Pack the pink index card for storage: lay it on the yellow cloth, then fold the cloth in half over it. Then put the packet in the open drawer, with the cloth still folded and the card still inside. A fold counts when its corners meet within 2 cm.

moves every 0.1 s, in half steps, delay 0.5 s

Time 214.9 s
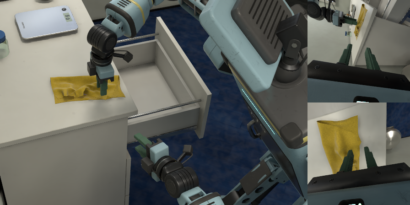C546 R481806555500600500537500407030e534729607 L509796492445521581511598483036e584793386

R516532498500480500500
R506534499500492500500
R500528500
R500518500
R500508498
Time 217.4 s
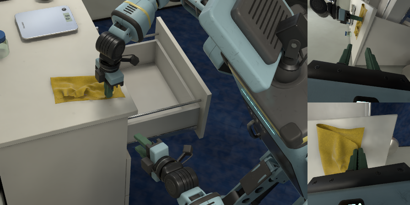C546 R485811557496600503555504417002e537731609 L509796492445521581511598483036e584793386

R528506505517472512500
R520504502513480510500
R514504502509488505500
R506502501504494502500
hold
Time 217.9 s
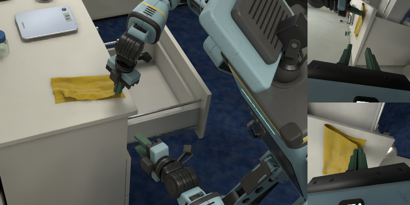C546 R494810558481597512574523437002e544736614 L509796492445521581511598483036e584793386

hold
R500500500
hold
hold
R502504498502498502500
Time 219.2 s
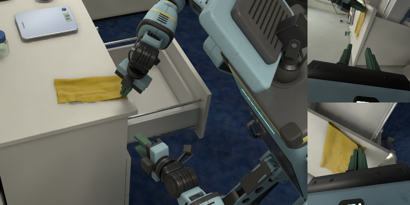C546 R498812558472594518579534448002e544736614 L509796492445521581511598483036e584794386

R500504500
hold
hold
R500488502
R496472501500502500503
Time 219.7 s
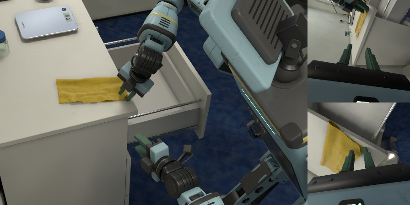C546 R498813557469593520578537449024e542736613 L509796492445521581511598483036e584794386

R478458499498504500500
R456454499496512498507
R428470497489528491500e459468477
R408492495482544486507
R400504492478552485500
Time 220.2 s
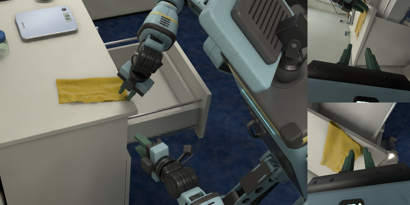C546 R498810557469593520577537449025e543736614 L509796492445521581511598483036e584794386

R398502491476554485507
R396500491476554485500
R398502491477552487504
R412502491479546489500
R432502494483536492500
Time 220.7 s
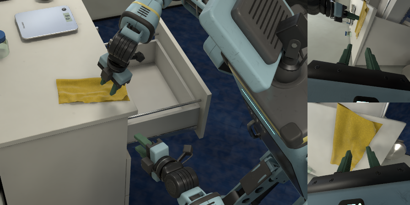C546 R478805556483597516561523424039e532727605 L509796492445521581511598482036e584794386

R462502499491520495500
hold
hold
hold
R500500500
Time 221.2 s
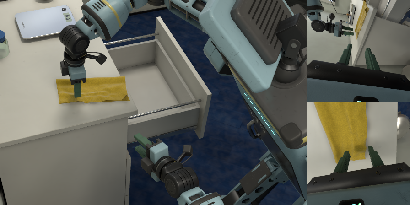C546 R454805554500600500523501403050e518725589 L508796492444521581511598482036e584794386

hold
R512500501500494500494e506508513
R530500506502482500500
R555502511502466500485
R581500512500450500500
R601500517500440500485
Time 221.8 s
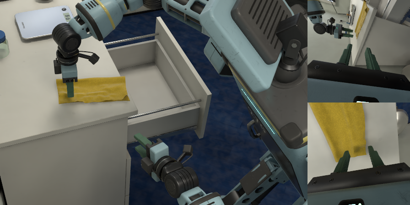C546 R452806554500600499520499402050e517725588 L509796492445521581511598483036e584794386

R607500517500436500500
R605502517500436500491
R601506515500440498500
R583508510500454498495
R558510507500474498500
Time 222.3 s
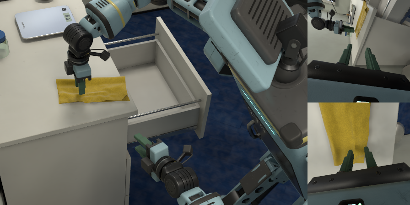C546 R467806556500600500548500412022e528727601 L509796492445521581511598483036e584794386

R532510504502488500500
hold
R502500500500500498500
hold
hold
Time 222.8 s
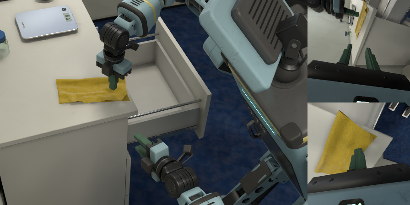C546 R492807559500600499585500447000e544736614 L509796492445521581511598483036e584794386

R500508498500502500500
R502518496500504500500
R505524495500506500500
R509526491500508500500
R514520488
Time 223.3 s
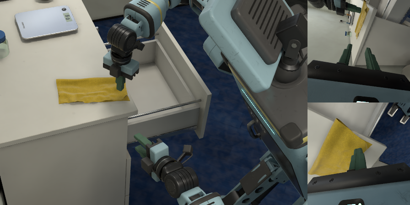C546 R494807560500600500586500449000e545737615 L509796492445521581511598483036e584794386

R518512486
R516510488
R513510490
R509508495
R504506499
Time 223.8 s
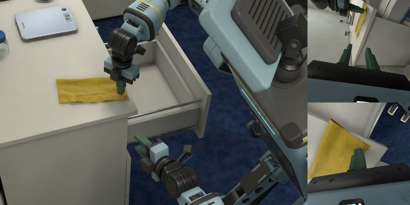C546 R496813558500600500584500445000e544736614 L509796492445521581511598483036e584794386

hold
hold
R500494500
R500482500500498500514
R499466506497492506510
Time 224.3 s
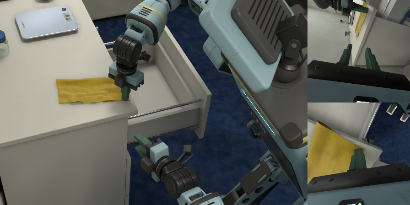C546 R499815556500600500584500445000e543736614 L509796492445521581511598483036e584794386

R492456515496482514526
R473460525499468526500
R452470528504458535523
R428482527511458542500
R412490525515458544511e511504505
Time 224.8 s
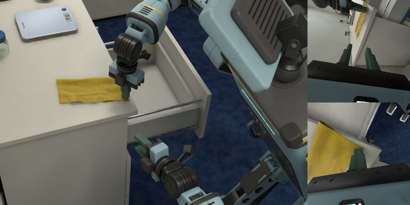C546 R499812556500600500584500446006e544736614 L509796492445521581511598483036e584794386

R404492524514458546500e506498503
R408494525515462544505
R427494519512470536500
R450496510509478525500
R475498505504490515500
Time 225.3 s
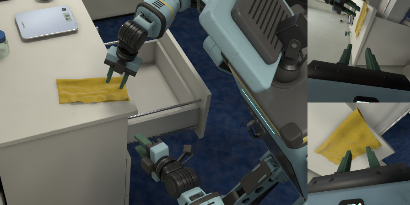C546 R484804563468595498593531481050e555743619 L509796492445521581511598483036e584794386

hold
hold
R500500500500500500500
hold
R500502500
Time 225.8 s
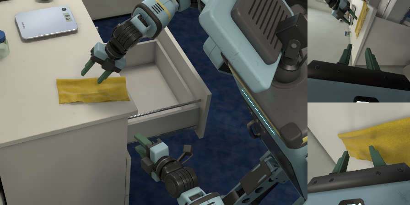C546 R468803567443582495582557507055e556744619 L509796492445521581511598483036e584794386

R500514500
R500526500
R500530500
R498530500
R500524498
R500516500
hold
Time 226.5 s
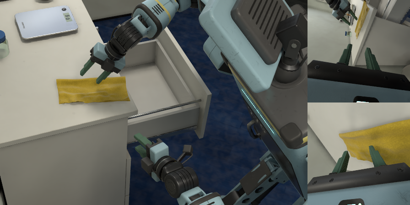C546 R468805567443582495582557507055e555743619 L509796492445521581511598483036e584794386

hold
hold
R503508504500498500500
R505508511500494500500
R510508519500490500500
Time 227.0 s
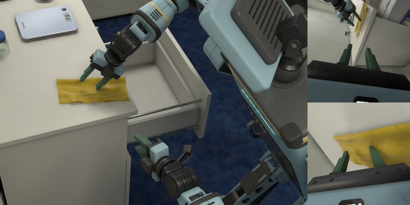C546 R468810567443582495582557507054e554743619 L509796492445521581511598483036e584794386

R515508528500488498500
R518508534500484498500
R520508537500482500500
R520508537500482500500
R520508537502482498500
R518508534502482498500
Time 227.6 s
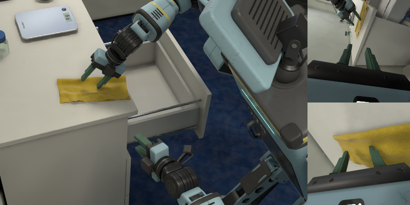C546 R469810569443582492581558511054e559746620 L509796492445521581511598483036e584794386

R516508532500484500500
R513508524500488500500
R510508517
R505508511502496498500
R503508506500498498500
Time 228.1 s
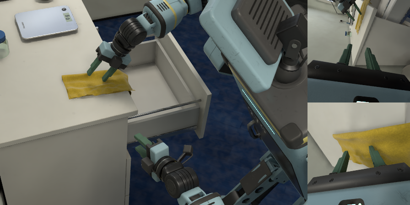C546 R473810577445582483578558524054e571750623 L509796492445521581511598483036e584794386

R502508502500500498500
hold
R502508502
hold
hold
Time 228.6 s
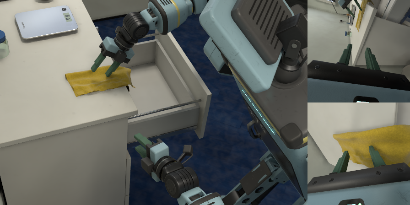C546 R475810581446582478576558530054e574751623 L509796492445521581511598483036e584794386

hold
R507508505e504496500
R513508508e512498501
R513506510
R511500507500500498503
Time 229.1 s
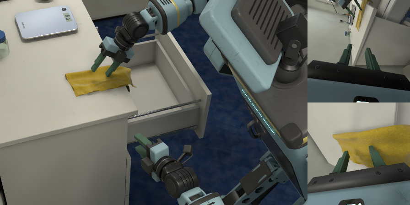C546 R475810581446582478576558530054e574751623 L509796492445521581511598483036e584794386

R511482505500500500500
R513464506498500504516
R535452512494500517500
R560454524488500531518
R577460530485500538500e651544470
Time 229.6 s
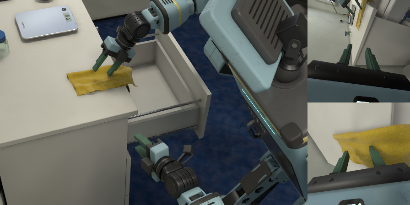C546 R477810583447582478576558530055e577751623 L509796492445521581511598483036e584794386

R579472530485500540512e651536456
R571508527485500536500e630544444
R560544524486500533505e601560434
R544566520488500531500e572584424
R532574516491500527500
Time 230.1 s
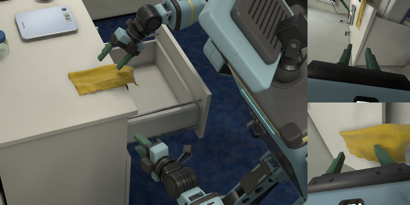C546 R487800586435571474566570526089e601759620 L509796492445521581511598483036e584793386

R517568506493500521500
R504554500494498515500
R498532498497498508500
hold
hold
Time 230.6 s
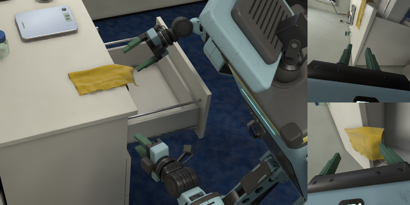C546 R503807593416544467541590515104e626778602 L509796492445521581511598482036e584794386

hold
R477502493
R452506482
R436508476e448502532
R434508476
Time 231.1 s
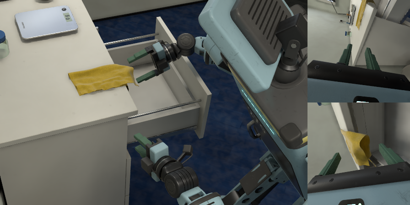C546 R504817593413534465532594512104e626788593 L509796492445521581511598483036e584794386

R440502476
R454496482500502500496
R483478494
R510462503500500500471
R523454507
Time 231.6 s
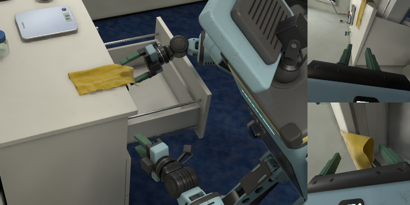C546 R496818590413534465532594512104e619789597 L509796492445521581511598482036e584794386

R523456509500500500460e525470511
R519456508500500502460e521472511
R517436506499500506460e519476508
R510490497500500502500
R507486495500500502516
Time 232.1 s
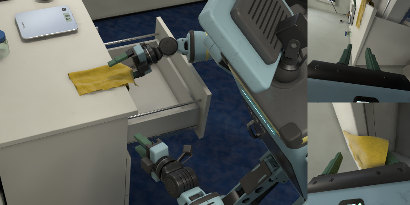C546 R488813587413534465532594512078e613785604 L509796492445521581511598483036e584794386

hold
R505478495
hold
hold
hold
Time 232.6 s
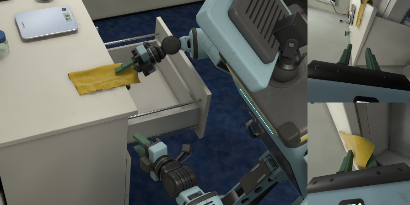C546 R491818588415541466538591515030e614783605 L508796493445521581512598482036e584793386

hold
hold
hold
R499500506497500506504
R501496510497500510500
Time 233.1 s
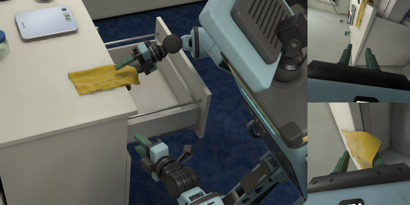C546 R491815587415539466536592514052e614783605 L508796492445521581511598482036e584794386

R501488508497500508500
R500478504
R498472502500500502500
R498472500
R500472500
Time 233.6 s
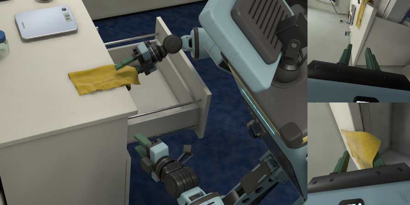C546 R492815588414536465534593513056e615786602 L509796492445521581511598483036e584794386

R500476500
R500486500
R500494500
hold
R500500500500500500486
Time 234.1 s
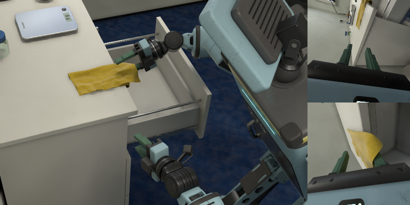C546 R491809589413533465531594512056e616784603 L509796492445521581511598483036e584794386

hold
hold
hold
R500500500500500500488
hold
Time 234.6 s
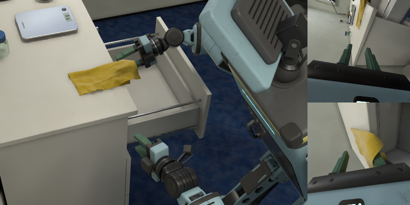C546 R491806589413533465531594512056e616783604 L509796492445521581511598483036e584794386

R500498500500500500490
Re501492506
hold
hold
R500500500
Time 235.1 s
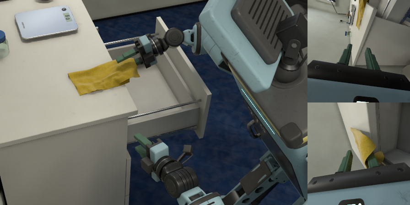C546 R491806589413533465531594512030e616783604 L509796492445521581511598483036e584794386

hold
hold
hold
hold
R500504500500500500503
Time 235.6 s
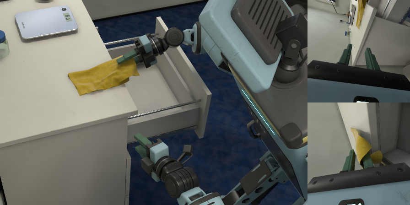C546 R491806589413533465531594512020e616782605 L509796492445521581511598483036e584794386

R502508500500500500510
R502514500
R502518500500500500512
R500520500
R500520500500500500516
R498520500
R498520500500500500516
R496520500
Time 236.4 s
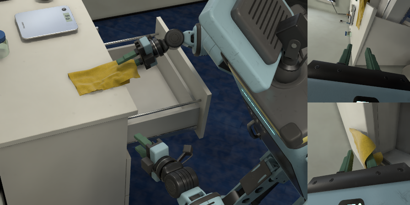C546 R492809589413533465531594512042e616784603 L509796492445521581511598483036e584794386

R496522498500500500513
R496522498
R496522500500500500513
R496522500
R496522498500500500506
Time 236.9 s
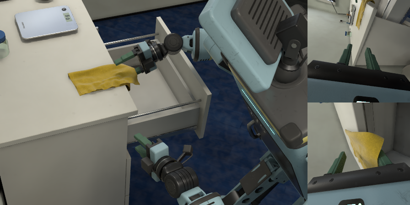C546 R491814589413533465531594512073e615788601 L509796492445521581511598483036e584794386

R498518500
R498512500
hold
R500502500
hold
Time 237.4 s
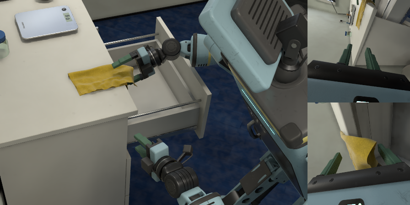C546 R490820588413533464531594512104e614791598 L509796492445521581511598483036e584794386

hold
hold
R483494492500502498500e485486520
R466488484502502498500e472480533
R464482483e468478534
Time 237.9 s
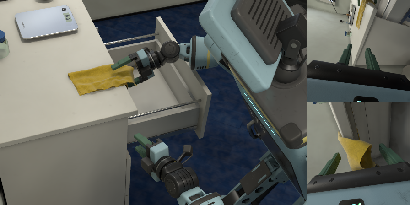C546 R490822588413533465531594512104e613793597 L509796492445521581511598483036e584794386

R471480486e474480529
R491480495e492482519
R510482503e509486507
R519484508e520490500
R521486509e523492497
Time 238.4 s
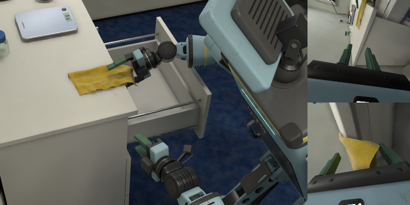C546 R485820586412534466532594512104e608790602 L509796492445521581511598482036e584794386

R521486507e523492497
R519482506e521492497
R517484506e518492498
R513484506e514492500
R510490503e508494501
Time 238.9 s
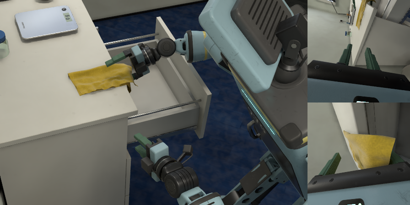C546 R486815586413534466532594512104e610786604 L509796492445521581511598483036e584794386

Re502498500
R500500500
hold
hold
hold
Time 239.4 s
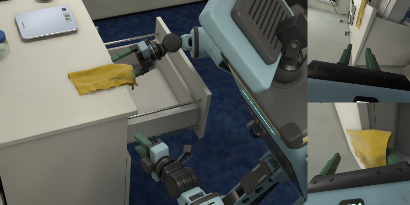C546 R490811588412534466532594512104e615784604 L509796492445521581511598483036e584794386

R500494500500500498492
R502486500500500498483
R502482500500500500500
R502482500500500500487
R502484500
R502490500500500500486
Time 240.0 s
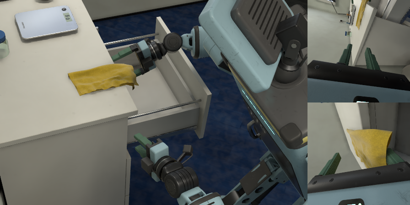C546 R491811588413534466532594512101e615783605 L509796492445521581511598483036e584794386

R502492500
R502492502
hold
hold
R500500500500500500486
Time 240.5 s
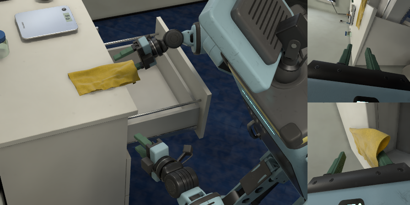C546 R491807588413535466533594513067e615780606 L509796492445521581511598483036e584794386

R502500500
hold
hold
R500498500500500500486
hold
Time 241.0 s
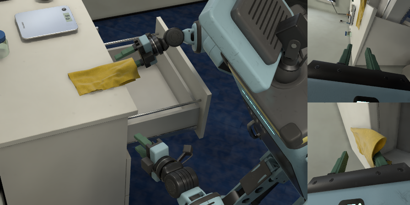C546 R491806588413535466533594513053e616780607 L509796492445521581511598483036e584794386

R500500500
hold
R500500500500500500488
hold
R502500500
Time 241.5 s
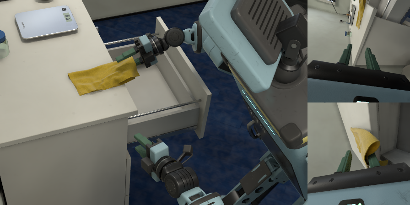C546 R492805588413535466533594512032e616780606 L509796492445521581511598483036e584794386

hold
hold
hold
hold
R500500500500500500480
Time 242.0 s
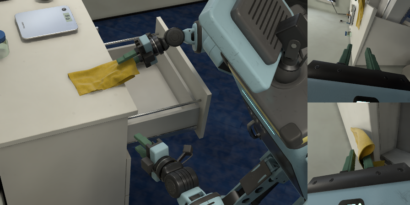C546 R492805588413535466533594513020e616780606 L509796492445521581511598483036e584794386

hold
hold
hold
hold
hold
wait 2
